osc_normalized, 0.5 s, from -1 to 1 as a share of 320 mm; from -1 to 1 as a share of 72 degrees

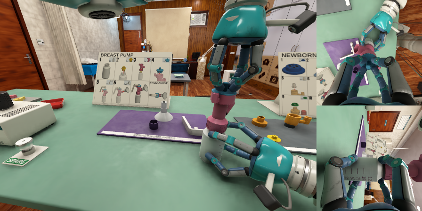R 438 80 56, 18 98 -5, 70 -9 71, 64, tips 0 -43 122, 35 0 123, 0 35 123, -41 0 122. L 437 86 195, -2 1 -100, -43 -90 0, 19, tips 0 16 123, 16 0 122, 0 -16 123, -16 0 122. Base. Head 36 23. Camera 152 54 254, 75 53 -39, 58 -81 0

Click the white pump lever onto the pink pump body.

[0.000, 0.000, 0.000, 0.000, 0.000, 0.000, 0.22, 0.000, 0.000, 0.000, 0.000, 0.000, -0.003, 0.000, 0.000, 0.000, 0.000, 0.000, 0.000, 0.100, 0.120, 0.026, -0.004, -0.007, 0.075, 0.44, 0.000, 0.008, 0.000, 0.004, 0.000, 0.003, 0.000, -0.008, 0.000, -0.010, 0.000, 0.003, 0.000, 0.000, 0.000, 0.000, 0.000]
